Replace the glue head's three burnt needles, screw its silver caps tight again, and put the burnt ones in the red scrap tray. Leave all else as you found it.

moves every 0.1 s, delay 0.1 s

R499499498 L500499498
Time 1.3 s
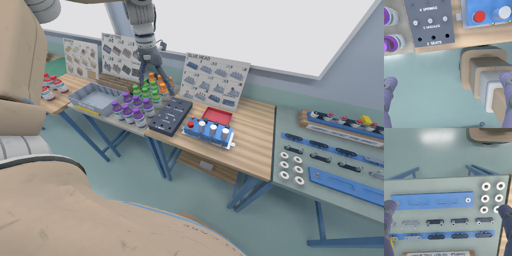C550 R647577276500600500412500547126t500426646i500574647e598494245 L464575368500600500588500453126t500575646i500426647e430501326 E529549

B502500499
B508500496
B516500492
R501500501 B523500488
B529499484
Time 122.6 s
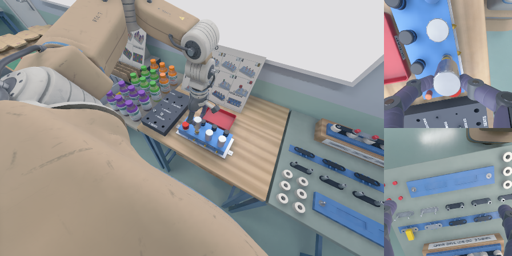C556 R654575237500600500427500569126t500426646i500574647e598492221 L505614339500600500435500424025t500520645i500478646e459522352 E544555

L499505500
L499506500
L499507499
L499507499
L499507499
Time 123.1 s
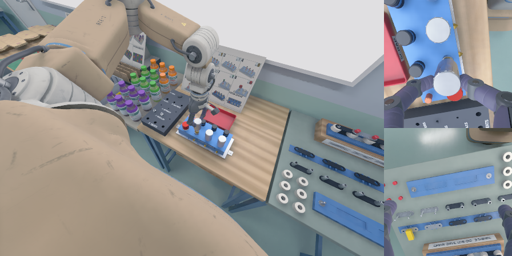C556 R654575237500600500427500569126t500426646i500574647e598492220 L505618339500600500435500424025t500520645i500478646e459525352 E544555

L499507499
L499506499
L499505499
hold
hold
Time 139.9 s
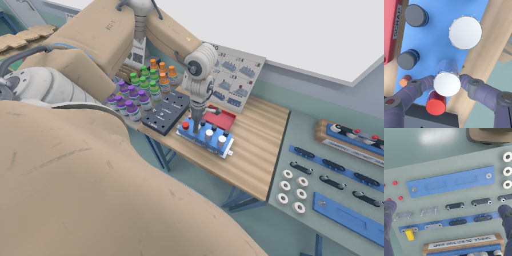C556 R654575237500600500427500569126t500426646i500574647e598492221 L505627339500600501482500402026t500521645i500478646e463526352 E544555

hold
hold
L499496499
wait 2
Lt500473487i500541477
Lt500490497i500516495
Lt500501500i500499500
L499496499t500503500i500497500
Lt500504500i500496500
hold
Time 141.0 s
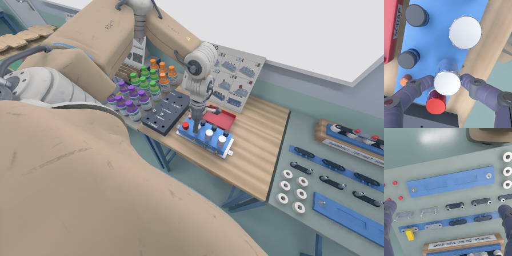C556 R654575237500600500427500569126t500426646i500574647e598492221 L505626339500600500482500402032t500524645i500475647e463525352 E544555

Lt500501500
Lt500501500i500498500
Lt500502500
hold
L499499499500499500500
L499499499500491500500
L500499499500481500500t500501501
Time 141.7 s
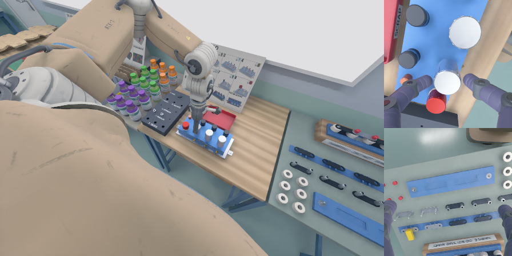C556 R654575237500600500427500569126t500426646i500574647e598492221 L505626339500600500483500402039t500528645i500472647e463526352 E544555

L500499500500475500500
L499498500500472499500
L499498499500469499500
L499499499500465500500
L499499499500463500500e502502500
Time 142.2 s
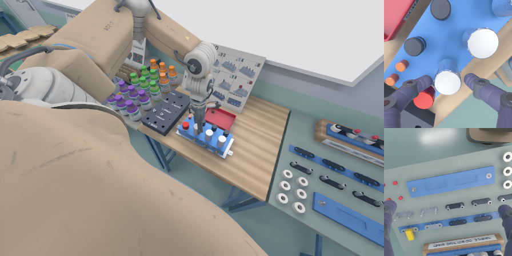C556 R654575237500600500427500569126t500426646i500574647e598492221 L506626339500600500531500405040t500529646i500472647e462528352 E544555

L500499499500461500500e502501500
L500498499500459500500
L499499499500456500500
L499499499500454500500
L499499499500453500500
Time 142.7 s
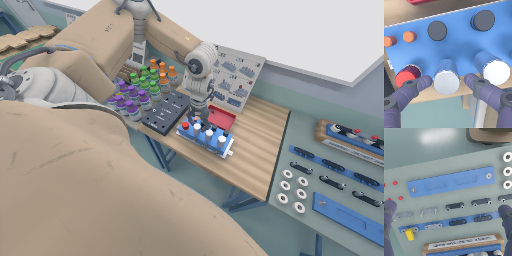C556 R654576237500600500427500569126t500426646i500574647e598492221 L506626340500600500582500443040t500529646i500472647e461529353 E544555

L499499499500451500500
L499499499500449500500e501503500
L499499500500448500500
L499498500500447500500
L499499499500447500500
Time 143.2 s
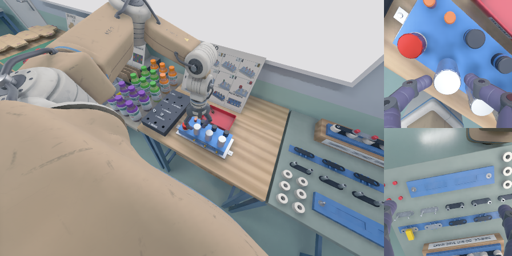C556 R654576237500600500427500569126t500426646i500574647e598492221 L506627340500600500597500526040t500529646i500472647e460531353 E544555

L499499499500445500500
L499499499500445500500
Re503503500 L499499499500445500500e502503500
L499499499500446500500e503496499
L499498499500445500500e503495499
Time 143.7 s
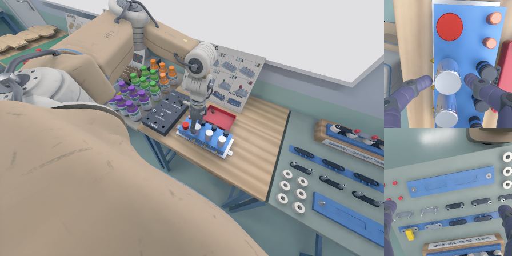C556 R654576237500600500427500569126t500426646i500574647e598492221 L505627340500600500535500594040t500529646i500472647e459534353 E544555

L499498499500447500500e503499499
L499498499500447500500
L499499499500448500500
L499500498500448500500e503501499
L499499499500449500500e504496499
